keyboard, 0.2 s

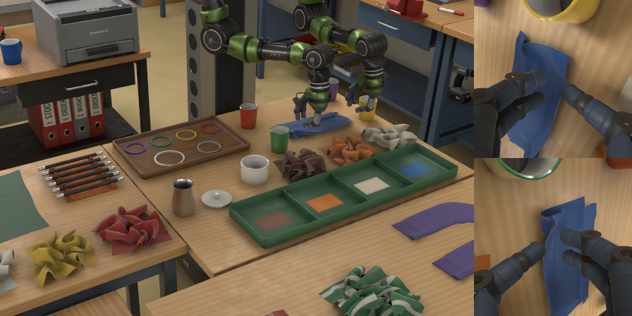R 227 915 1820, -25 87 43, -45 -50 74, 15, tips 0 -16 145, 12 15 147, -12 16 147. L 411 916 1932, -26 87 43, 56 49 -66, 14, tips 0 16 145, 12 -15 146, -12 -15 146. Base. Camera 1003, 1 50 86, 100 -1 0

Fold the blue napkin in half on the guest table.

R> a2 w3 k2 e1 z25 thumb 0 -12 0 index 0 12 0 middle 0 13 0 L> r3 w1 k1 l1 z20 thumb 0 9 0 index 0 -9 0 middle 0 -9 0
